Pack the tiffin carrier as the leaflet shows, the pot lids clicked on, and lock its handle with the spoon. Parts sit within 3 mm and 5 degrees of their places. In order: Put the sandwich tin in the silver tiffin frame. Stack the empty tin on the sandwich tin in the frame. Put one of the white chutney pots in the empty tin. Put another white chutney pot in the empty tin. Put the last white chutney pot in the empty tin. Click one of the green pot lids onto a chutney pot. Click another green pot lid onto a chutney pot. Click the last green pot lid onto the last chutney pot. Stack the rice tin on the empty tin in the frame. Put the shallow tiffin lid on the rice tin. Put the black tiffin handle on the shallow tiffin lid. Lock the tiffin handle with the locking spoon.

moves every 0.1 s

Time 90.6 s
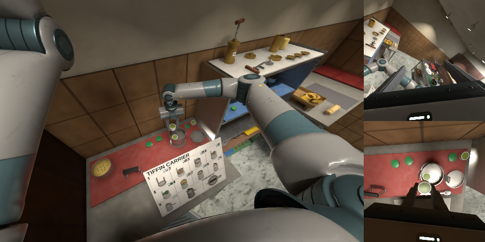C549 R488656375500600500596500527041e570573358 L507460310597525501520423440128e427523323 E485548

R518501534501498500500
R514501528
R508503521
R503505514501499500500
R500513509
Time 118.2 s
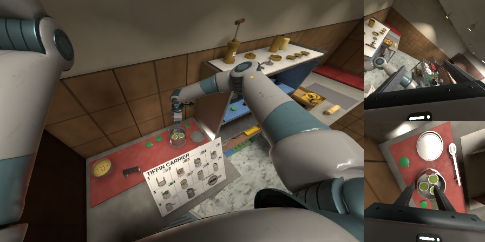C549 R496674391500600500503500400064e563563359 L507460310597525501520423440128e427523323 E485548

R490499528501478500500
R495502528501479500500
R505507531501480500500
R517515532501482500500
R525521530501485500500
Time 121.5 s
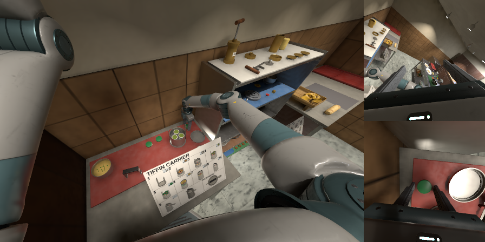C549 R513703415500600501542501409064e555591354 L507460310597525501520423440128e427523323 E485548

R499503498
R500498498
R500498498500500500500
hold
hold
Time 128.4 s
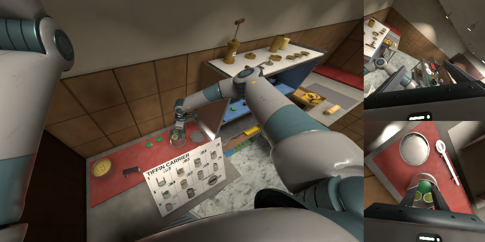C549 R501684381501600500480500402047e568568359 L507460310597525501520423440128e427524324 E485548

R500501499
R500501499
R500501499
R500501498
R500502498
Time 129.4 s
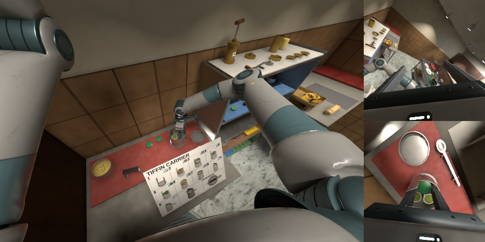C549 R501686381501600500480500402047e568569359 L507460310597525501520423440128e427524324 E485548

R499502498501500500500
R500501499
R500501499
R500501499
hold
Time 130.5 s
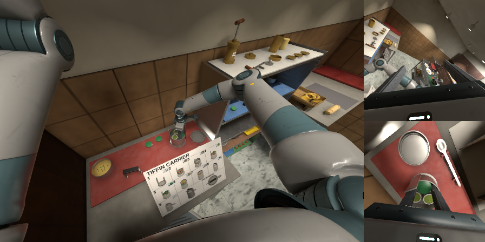C549 R501687381501600500480501402047e567570359 L507460310597525501520423440128e427524324 E485548

hold
hold
R500500499
R499501499
R500502499
R500503499
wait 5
R500501499
R500500499
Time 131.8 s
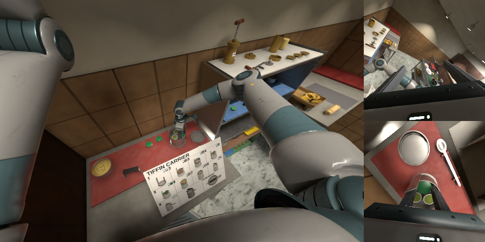C548 R501687381501600500480500402047e567570359 L507460310597525501520423440128e427524324 E485548

R500498498
R500496498
R500495498
R499494498
hold
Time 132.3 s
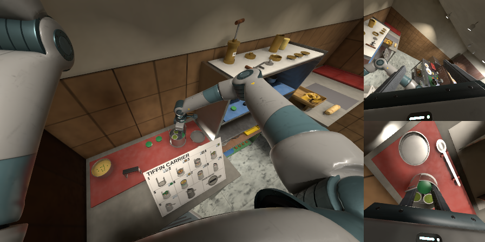C549 R501685381501600501480501402047e568569358 L507460310597525501520423440128e427523323 E485548

hold
R500498499
hold
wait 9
R499500499
R499501499
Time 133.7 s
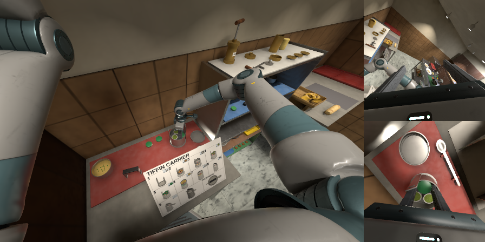C549 R501685381501600501480501402047e568569359 L507460310597525501520423440128e427524323 E485548

R500502499
R500502499
R500502499
R500502499
R500502499
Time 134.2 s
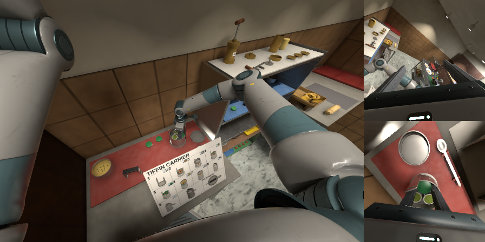C549 R501687381501600501480501402047e568570358 L507460310597525501520423440128e427524323 E485548

R500503499
R500499499
hold
hold
hold
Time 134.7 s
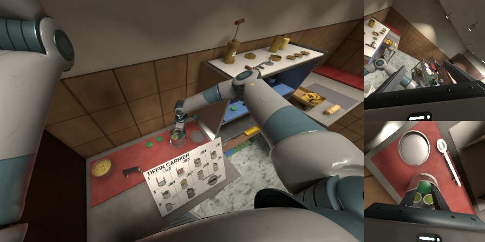C549 R501687381501600500480501402047e568570358 L507460310597525501520423440128e427524324 E485548

hold
hold
R500499498500500500514
R500499498500500500504
hold
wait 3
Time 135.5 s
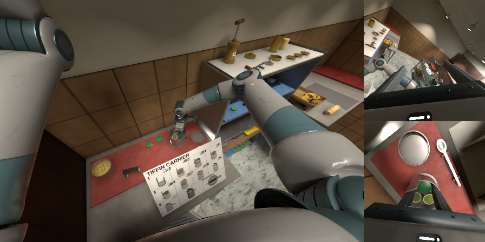C549 R501687381501600500480501402051e568570358 L507460310597525501520423440128e427524323 E485548

R500492499
R500484499
R499474499
R498468498
R498469498
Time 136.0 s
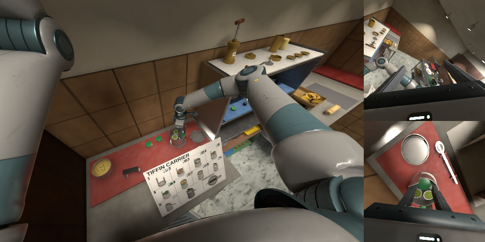C549 R501680381500600501480501402051e569566359 L507460310597525501520423440128e427524323 E485548

R499476498
R499486499
hold
R500497498
hold
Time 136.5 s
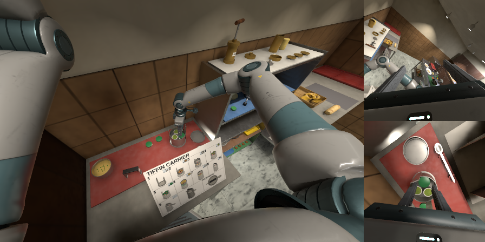C549 R501674381500600501480501402051e571562359 L507460310597525501520423440128e427524324 E485548

hold
hold
R498496503500496500514
R495493508500492500500
R489490513500486500500
R484489517500482500500
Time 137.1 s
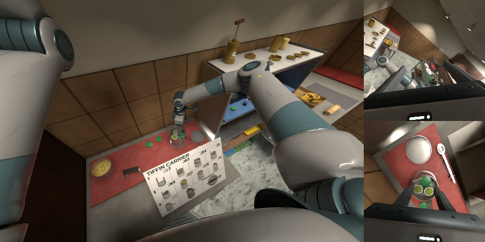C549 R500672383500600500487500401065e569562359 L507460310597525501520423440128e427524324 E485548

R478490517500479500500
R475492516500478500500
R469495515500478500500
R464499515500478500500
R458504511501478500500
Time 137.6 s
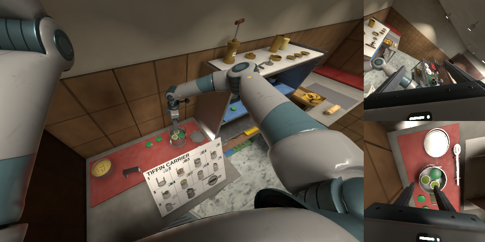C549 R490670390500600500515500401065e558564359 L507460310597525501520423440128e427523323 E485548

R455508506501479500500
R455511498501480500500
R458515490501482500500
R461521485501484500500
R464527484501485500500
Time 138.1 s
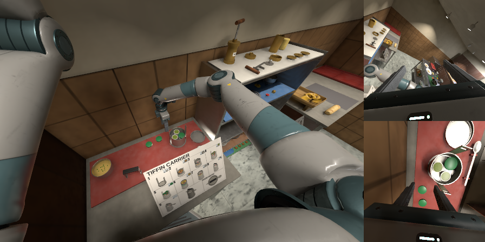C549 R472674391501600500543500410065e541571357 L507460310597525501520423440128e428523323 E485548

R468533485501485500500
R473536487500485500500
R480539491500488500500
R486540494500492501500
R492535496501495501500
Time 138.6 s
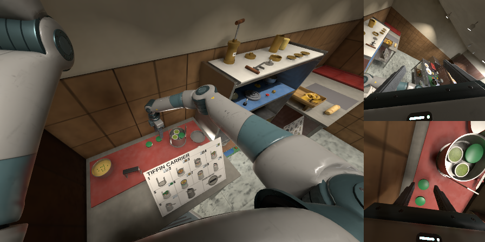C549 R460691386501600500561499421065e527584351 L507460310597525501520423440128e428523324 E485548

R495528497
R498516498
hold
hold
hold
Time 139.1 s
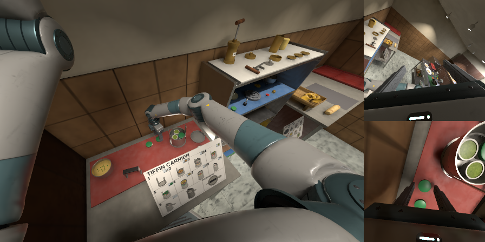C549 R458698386500600500563500422065e524589349 L507460310597525501520423440128e428523324 E485548

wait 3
R502499499
hold
hold
R501498499
hold
hold
R501499499
R501500498
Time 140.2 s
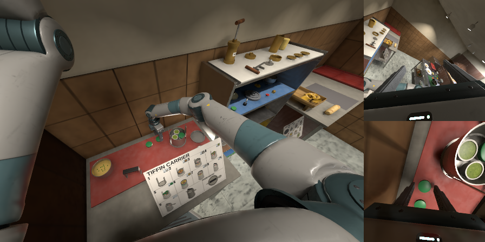C549 R459698386500600500563500422065e524589349 L507460310597525501520423440128e428524324 E485548

R502502498
R502503498
R502504499
R501504499
R501504498
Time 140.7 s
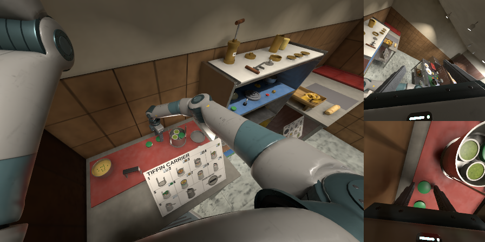C549 R459700386500600500563500422065e524591348 L507460310597525501520423440128e428523324 E485548

R500504498
R501504499
R501505499
R501504499
R501504499500499500500
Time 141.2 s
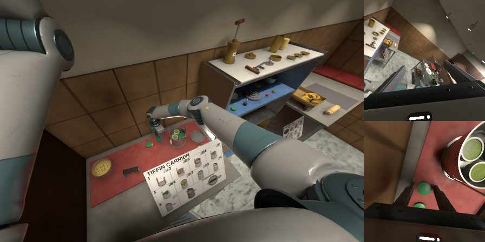C549 R459702386500600500563500422065e523592347 L507460310597525501520423440128e428523324 E485548

R501504499
R501504498
R501503498
R501499498
hold
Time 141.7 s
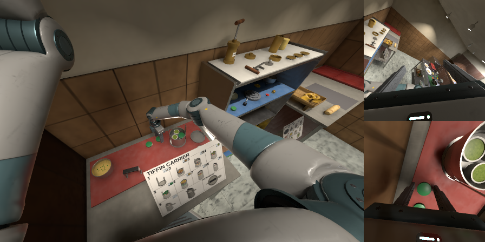C548 R459703386500600500563500423064e522593347 L507460310597525501520423439128e428524324 E485548

hold
hold
hold
hold
R501499498500500500474
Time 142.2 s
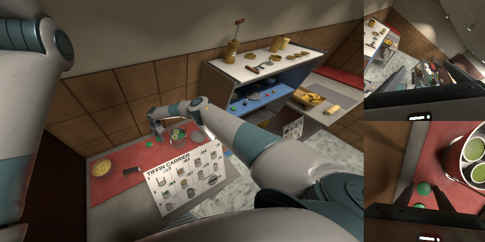C549 R459703386500600500563500423065e523593347 L507460310597525501520423440128e428524324 E485548

hold
hold
hold
R501499498
hold
R501499498500500500490
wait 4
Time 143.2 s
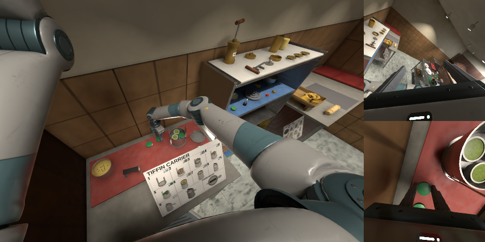C549 R459703386500600501563500423046e523593347 L507460310597525501520423440128e428524324 E485548

R501492498
R501485498
R501475499
R502468498500499500500
R502463498
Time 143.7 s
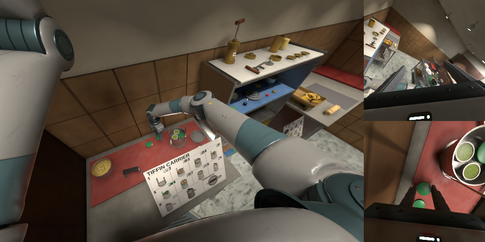C549 R459695386500600501564501423046e526588350 L507460310597525501520423440128e428524323 E485548

R502462497
R503461497499499500500
R504460496499498500500
R507457495500497499500
R509454494500497499500
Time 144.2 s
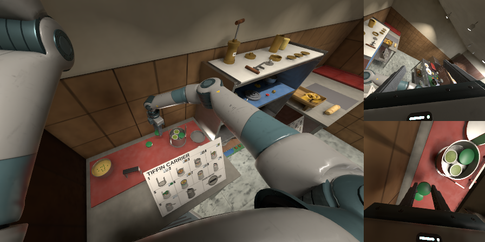C549 R461679385500600501566501425046e532576355 L507460310597525501520423440128e428523323 E485548

R511454493500497500500
R513456492499497500500
R515462491
R516468491499497500500
R519478492
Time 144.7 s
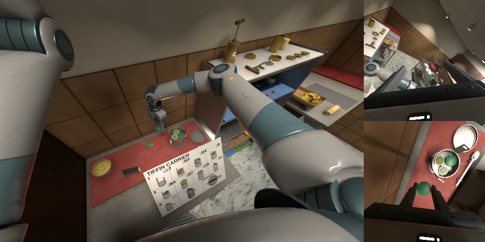C549 R466663382500600501569501427046e541564358 L507460310597525501520423440128e428524324 E485548

R522487492500497500500
R531494493500497499500
R539497493e534492503
R545499494499498500500e537492503
R546500494499498500500e540493501
